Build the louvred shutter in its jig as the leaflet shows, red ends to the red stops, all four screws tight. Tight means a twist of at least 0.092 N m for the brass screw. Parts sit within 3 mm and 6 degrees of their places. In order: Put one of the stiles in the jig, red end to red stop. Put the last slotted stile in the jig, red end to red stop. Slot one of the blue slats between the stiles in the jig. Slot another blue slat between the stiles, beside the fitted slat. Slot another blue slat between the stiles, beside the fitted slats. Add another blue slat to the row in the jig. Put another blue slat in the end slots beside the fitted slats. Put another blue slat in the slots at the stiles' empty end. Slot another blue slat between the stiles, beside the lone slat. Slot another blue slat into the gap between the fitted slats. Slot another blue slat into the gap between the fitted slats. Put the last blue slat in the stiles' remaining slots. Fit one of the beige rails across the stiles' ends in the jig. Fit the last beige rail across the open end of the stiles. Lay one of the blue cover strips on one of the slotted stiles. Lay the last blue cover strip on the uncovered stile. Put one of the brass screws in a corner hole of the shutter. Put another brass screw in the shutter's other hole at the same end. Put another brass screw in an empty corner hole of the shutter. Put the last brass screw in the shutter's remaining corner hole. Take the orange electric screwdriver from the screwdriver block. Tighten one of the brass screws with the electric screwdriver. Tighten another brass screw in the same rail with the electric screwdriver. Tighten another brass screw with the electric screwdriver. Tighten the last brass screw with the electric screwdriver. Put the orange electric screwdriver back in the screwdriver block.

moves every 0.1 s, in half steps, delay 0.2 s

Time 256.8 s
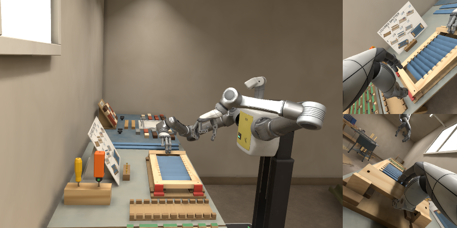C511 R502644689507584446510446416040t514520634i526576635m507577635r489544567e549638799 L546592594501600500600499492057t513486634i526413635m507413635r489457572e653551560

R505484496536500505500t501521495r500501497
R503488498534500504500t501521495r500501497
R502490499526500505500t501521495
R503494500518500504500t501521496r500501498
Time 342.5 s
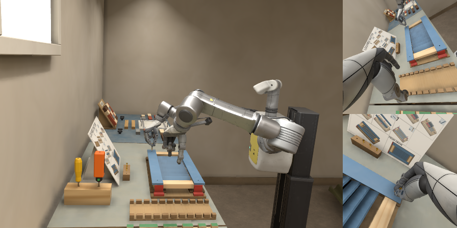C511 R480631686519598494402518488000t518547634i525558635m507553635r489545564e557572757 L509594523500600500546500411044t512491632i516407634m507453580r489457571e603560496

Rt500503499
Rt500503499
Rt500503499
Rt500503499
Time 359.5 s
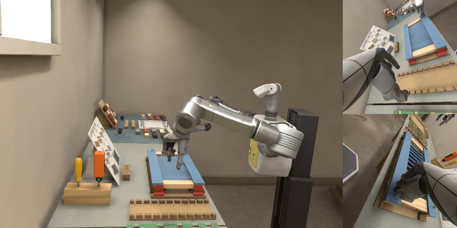C511 R527638693487599508494507400000t518546634i525556635m507556634r489545563e586577784 L509600523500600500546500411044t512491632i516407634m507453580r489457571e602565496

Rt498488501i501511501m500511501r500499507
Ri501510500
Ri500508500
Ri499506500
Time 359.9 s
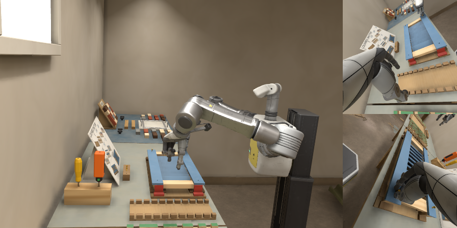C511 R527638693487599508494507400012t516536635i526564635m507566635r489544570e586577784 L509600523500600500546500411044t512491632i516407634m507453580r489457571e602565496

hold
R503498500
R503492500
R500486497i500501501
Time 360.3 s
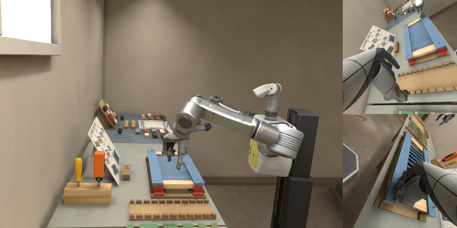C511 R527638693487599507494507400018t516534635i525569635m507568635r489544571e586577784 L509600523500600500546500411044t512491632i516407634m507453580r489457571e602565496

R490478490500504500500i500498500
R476474478499508498500i500497500
R458472465497514500500
R443476453497518500500
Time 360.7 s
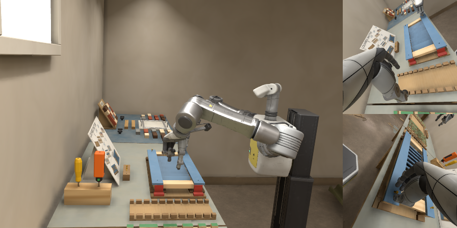C511 R526635692488599508492507401019t516534635i525570635m507568635r489544571e583576782 L509600523500600500546500411044t512491632i516407634m507453580r489457571e602565496

R428488442498524497500
R417498435498528497500e423508436
R413506430496530498500e425506429
R411506427494530499500e427512425
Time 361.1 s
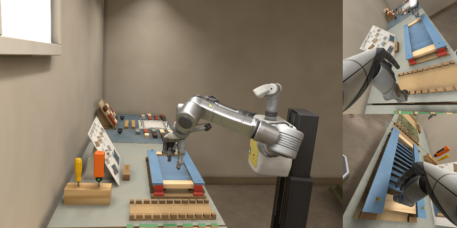C511 R515632683490599508481506402018t516534635i525568635m507568635r489544571e574576775 L509600523500600500546500411044t512491632i516407634m507453580r489457571e602565496

R410506426496530501500e428520419
R408506427496530501500e431518414
R409504428496530501500e440514412
R411502430496530501500e445514409
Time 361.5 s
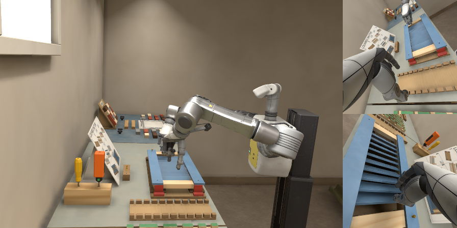C511 R497633668495600507461504408018t516534635i525568635m507568635r489544571e559578760 L509600523500600500546500411044t512491632i516407634m507453580r489457571e602565496

R412502429496530501500e448516403
R412506429494530502500e453518400
R411510430494530502500e458520393
R412514432494528502500e463522387
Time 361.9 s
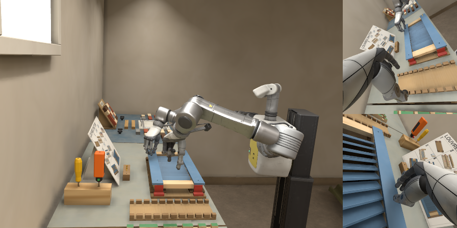C511 R478634653498600505443503418018t516534635i525568635m507568635r489544571e547580742 L509600523500600500546500411044t512491632i516407634m507453580r489457571e603564496

R414516435494528502500e470522382
R422516441495524504500
R439516454498520504500
R457516467498514504500
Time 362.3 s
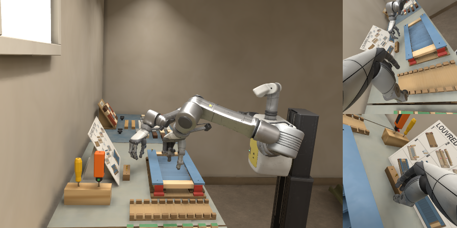C511 R458637637501600501426501433018t516534635i525568635m507568635r489544571e539585714 L509600523500600500546500411044t512491632i516407634m507453580r489457571e603564496

R476516486498510504500
R488516497
R497512502
R500506503
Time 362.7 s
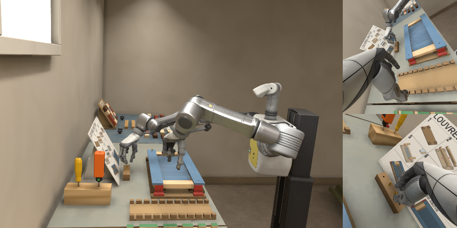C511 R450641631500600500420500439018t516534635i525568635m507568635r489544571e538588703 L509600523500600500546500411044t512491632i516407634m507453580r489457571e603564496

hold
hold
R504498502500500500500
hold
